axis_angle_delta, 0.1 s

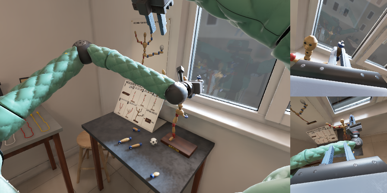R 624 -74 647, 61 19 -77, 12 -98 -15, 32. L 884 -132 422, 100 3 0, 3 -98 21, 13. Camera 216 -413 630, 66 64 -39, 70 -72 2

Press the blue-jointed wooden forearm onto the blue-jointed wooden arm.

right position: 0.0 0.0 0.0
left position: 0.0 0.0 -0.4; rotation: 0.31 -0.95 -0.01 0.9; gripper: 0.0
